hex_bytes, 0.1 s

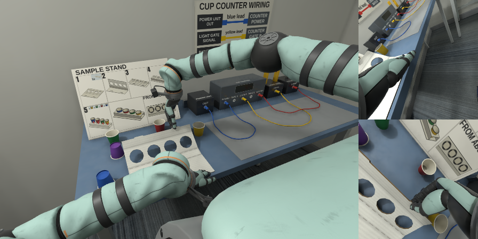R -34 365 562, 20 85 -48, -32 53 79, 0, tips 13 34 104, 18 43 106, 4 44 104. L 37 448 314, 9 99 -8, -40 -4 -91, 25, tips 46 -87 62, 22 -120 81, 4 -129 86. Base. Camera 444, -2 51 86, 100 4 0

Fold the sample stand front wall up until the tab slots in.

800800800800800800FFF800800800800800800800800800800800800800800800E2C800800800800800800800800800800800800
